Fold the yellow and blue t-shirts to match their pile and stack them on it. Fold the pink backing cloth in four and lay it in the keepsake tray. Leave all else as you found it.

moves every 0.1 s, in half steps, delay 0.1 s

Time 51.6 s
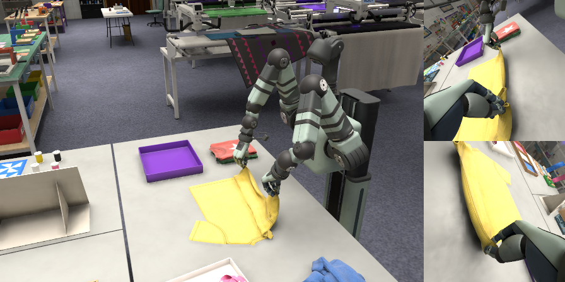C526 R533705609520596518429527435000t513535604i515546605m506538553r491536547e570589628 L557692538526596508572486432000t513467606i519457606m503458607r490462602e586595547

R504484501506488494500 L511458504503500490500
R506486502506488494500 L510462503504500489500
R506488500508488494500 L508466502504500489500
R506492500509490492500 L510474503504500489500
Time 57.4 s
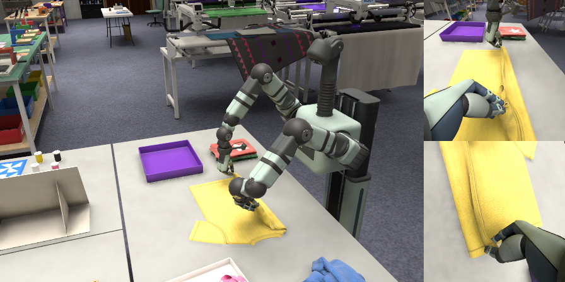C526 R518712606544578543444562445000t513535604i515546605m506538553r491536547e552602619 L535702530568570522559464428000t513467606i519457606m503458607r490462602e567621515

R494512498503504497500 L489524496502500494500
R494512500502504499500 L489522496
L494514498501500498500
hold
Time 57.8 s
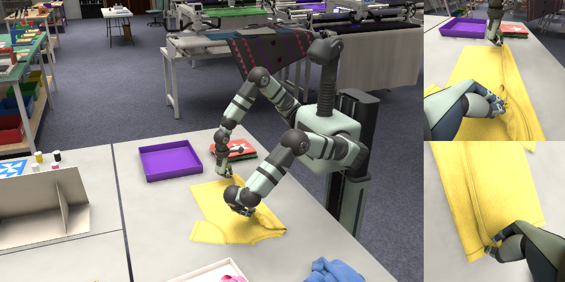C526 R516715605547576544443565449000t513535604i515546605m506538553r491536547e549605618 L532707528571567522558463427000t513467606i519457606m503458607r490462602e565628511

hold
R502500501
hold
hold
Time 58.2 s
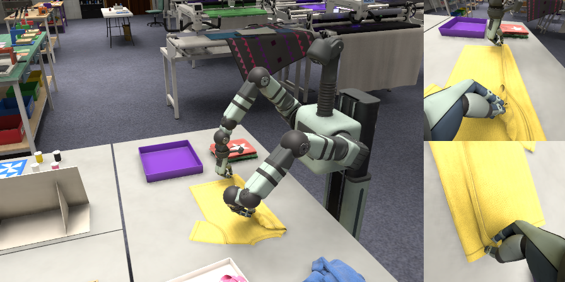C526 R516715605547577544443564449000t513535604i515546605m506538553r491536547e549605617 L532707528571567522558463427000t513467606i519457606m503458607r490462602e565629510

hold
hold
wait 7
R502500501 L496504501
R502504501 L488508498
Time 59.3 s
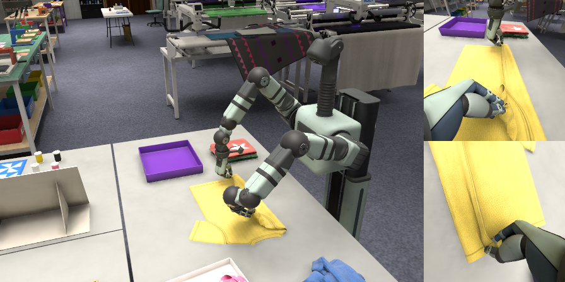C526 R516715605547577544443564449000t513535604i515546605m506538553r491536547e549605617 L532707528571567522558463427000t513467606i519457606m503458607r490462602e565629510

R500506500 L486512498
R500504500 L486512498
R500504500 L485512500
R500504500 L486508498
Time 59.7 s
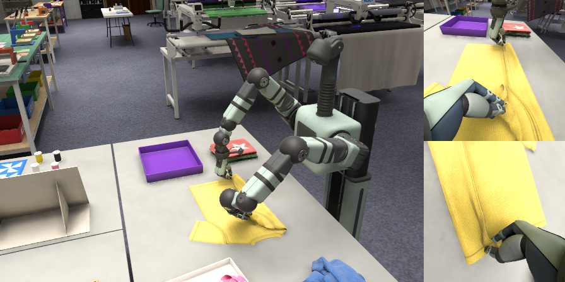C526 R516716605547577544443564449000t513535604i515546605m506538553r491536547e548606617 L529710528571567522558463427000t513467606i519457606m503458607r490462602e564634508

L492504500
R502500501
hold
hold
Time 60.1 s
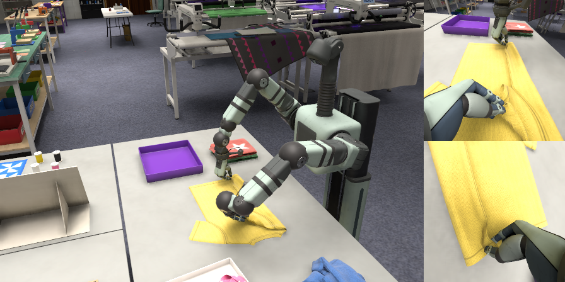C526 R516717605547577544443564449000t513535604i515546605m506538553r491536547e548607617 L526711527571567523558463427000t513467606i519457606m503458607r490462602e564638507

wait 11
R499498502
R498496501t500506498i500493498m500499502r500499502
R498494499t500497500i499502500m500498506r500499504
R498494499t499489501i498509500m500499505r500500506
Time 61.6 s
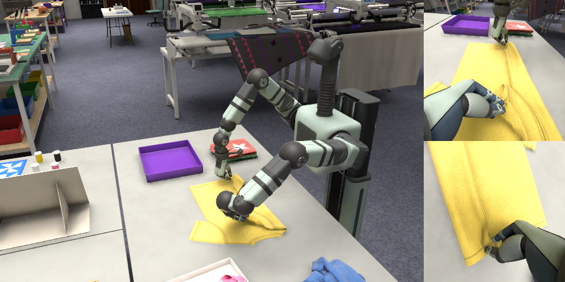C526 R516716605547577544443564449000t513534604i514546605m506537554r491535548e548607617 L526711527571567522558463427000t513467606i519457606m503458607r490462602e564638507

Rt500487501i499511500r500499505
R501498502m500500502r500499504
Rt500495500
Rt500499500i500501500m500500502
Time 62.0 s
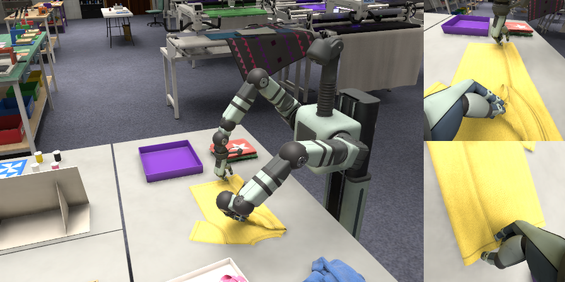C526 R515716605547577544443564449012t513522605i513556605m506536559r492534555e548606617 L526711527571567522558463427000t513467606i519457606m503458607r490462602e564638507

Rm500500502
hold
Rm500500502
Lt501484495i498507498m500507496
Lt500496499i499493502m501511490r501502497
Lt500518502i499475503m502513476r503510485
Lt500533500i498462500m503508463r503510467
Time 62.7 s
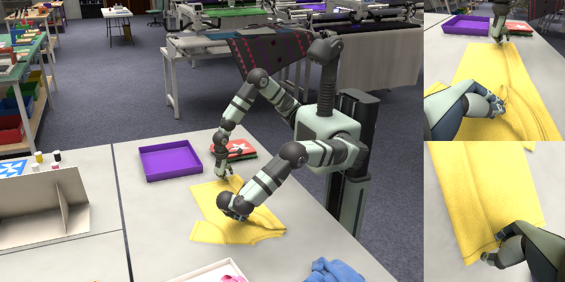C526 R515716605547577544443564449012t513522605i513557605m506536562r491534555e548606617 L526711527571567522558463427000t514468606i518454607m503461603r490464600e564638507

Lt498537497i496467498m501500466r501502462
Li496479496r499495472
Lt500516496i497488496
Li498494498m500498497
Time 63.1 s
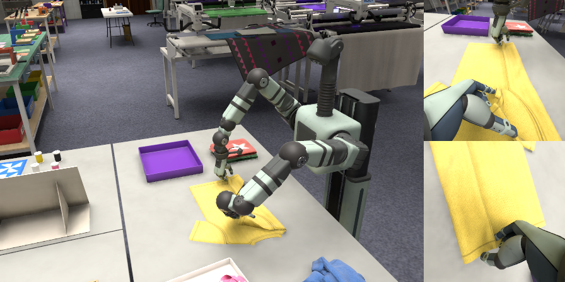C526 R515716605547577544443564449012t513522605i513557605m506536562r491534555e548606617 L526711527571567522558463427052t513505605i514416606m505465565r492469559e564638507

Lt500504499r500498498
hold
hold
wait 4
R487492496498500501500
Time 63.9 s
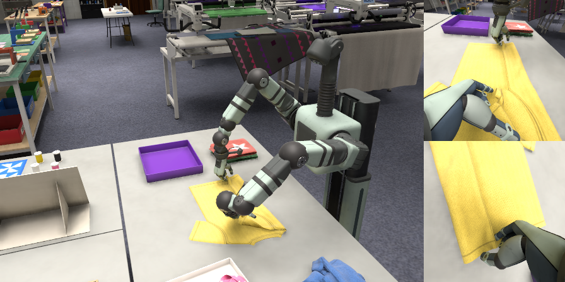C526 R515716605547577544443564449012t513522605i513557605m506536562r491534555e548606617 L526711527571567522558463427060t513511603i513411604m505464563r492466556e564638507

R471484491494500505500
R473482494494500506500
R482482497491500508500t500502500i500499500
R494478494488496513500t500505499i500497499
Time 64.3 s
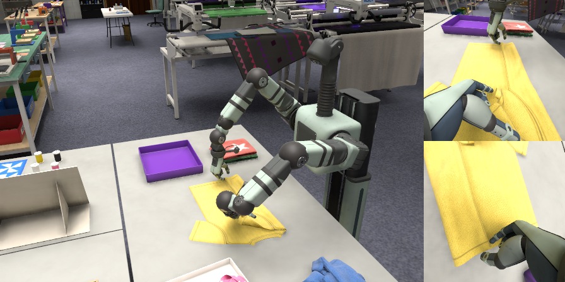C526 R511713603545579541441561447012t513522605i513557605m506536562r491534555e547606618 L526711527571567522558463427060t513511603i513411604m505464563r492466556e564638507

R505476489482492518500t501509498i501493499m500500498r500500498
R512476481480492519500t500501500i500498500m499500500r500500501
R515476471480492519500t500502500i500499500r500500501
R517476465480490519500t499498501i499502501
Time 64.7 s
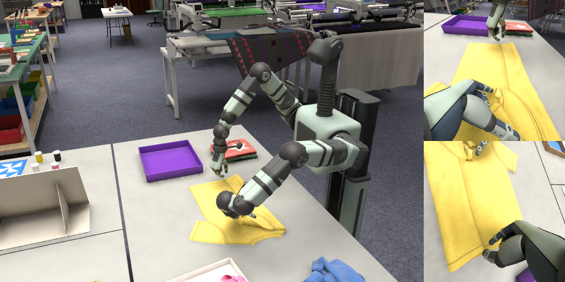C526 R510709600534588533438547438004t513528604i513552605m505536561r491534554e552601622 L526711527571567522558463427060t513511603i513411604m505464563r492466556e564638507

R519474460477490520500t500501500i499500500
R520476456477492520500t500505499i500495499m500501499r500500499 L504500501
R520480454480492519500t500502500i500498500m500501500r500499500
R520484454480490519500t500501500r500499500
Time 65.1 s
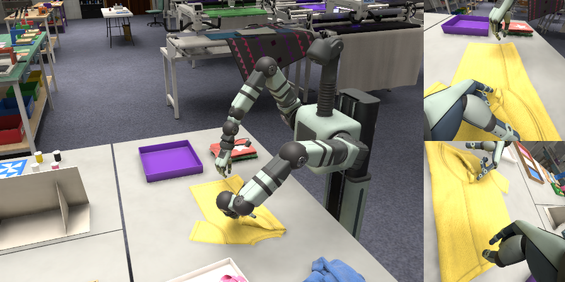C526 R513704590518596519437526427004t513528604i513553605m505536562r491534555e558596624 L526711527571567523558463427060t513511603i513411604m505464563r492466556e564638507

R520490454480490519500t500504499i500496499m500500499r500500499
R518496455478490516500t500501500i500498500m500500501r500501500
R518500455477490514500i500499500
R519506458477490514500t500504499i500496499m500500499r500500499
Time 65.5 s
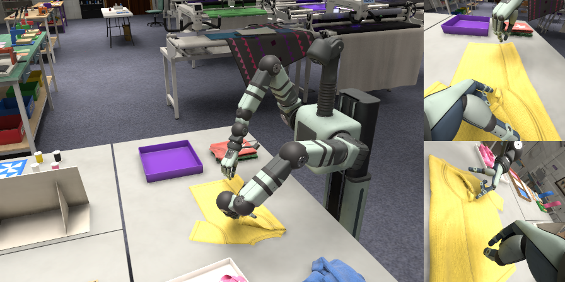C526 R517702579504600505440506420000t513531604i513549605m505537561r491534555e560595623 L526711527571567522558463427060t513511603i513411604m505464563r492466556e564638507

R524510457477488514500t500501501i500499501m500500501r500500501
R524510455479488514500t500499500i500501500
R527512452479488514500t500503499i500497499m500500499r500500499
R527516452477488514500t500501500i500498500m501500500r500499500
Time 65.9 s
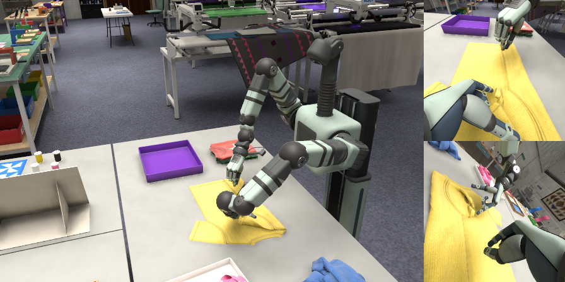C526 R521704569494599488448486416000t513532604i513548605m505537562r492534556e556598622 L526711527571567522558463427060t513511603i513411604m505464563r492466556e564638507

R526518456477490514500t500503501i500498501m500499500r500499500
R516512474i500498501m500500501r500500501
R507504492495498503500t500504500i501495500
Rt500504499i501495499r500501500
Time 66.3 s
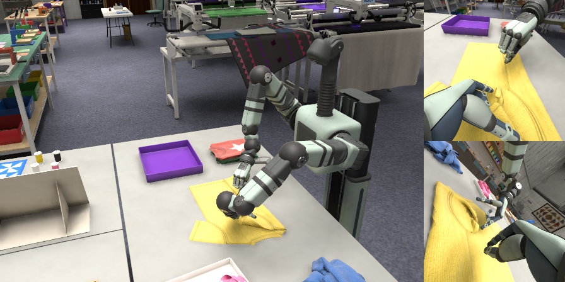C526 R525707559486595473455470416000t513534605i514546606m505536562r492533555e551604617 L526711527571567522558463427060t513511603i513411604m505464563r492466556e564638507

Rt501509497i502490497m500500498r500500498
Rt501513495i502487495m500500497
Ri502487495r500500497
R501494502t501512496m500500497 L501494502
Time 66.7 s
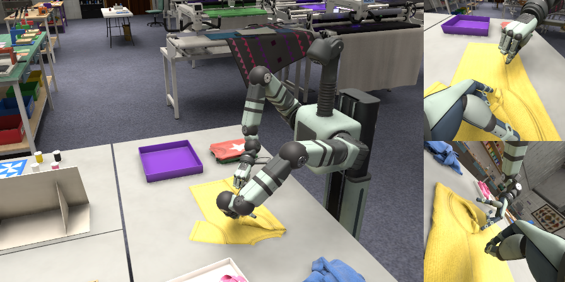C526 R525707559486595473456469416000t512536604i514543606m505537560r492534554e550604618 L526711527571567522558463427060t513511603i513411604m505464563r492466556e564638507

R501482502r500500498e501484496 L501482502e498496499
R501466502m500500497r500500498e499468496 L503466503e496478499
R502454501t502510496i501490496r500500498e501458498 L503454503e499464498
R502446501t501509496i500490496m500500497r500500498e505452504 L503446503e504458495
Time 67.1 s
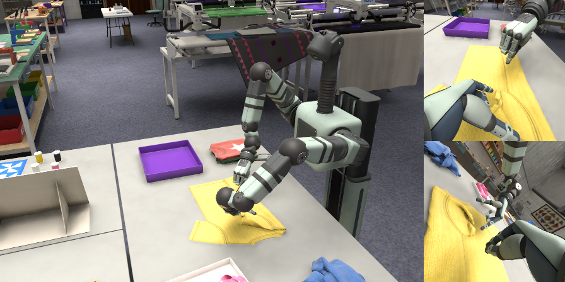C526 R525702559486595473456469416000t512536605i515543606m505537557r492534551e551600617 L526706527571567522558463427060t513511603i513411604m505464563r492466556e563635507

R501450502t501510497i500490496r500501498e503456503 L503450503e501460496
R503458503t502512496i501487495m500500498r500501498e498462501 L503458503e499468498
R501464502m500501498e494464498 L503462503e499470498
R501464502t502509497i502491497m500501499r500501499e494466498 L502464501e499470498
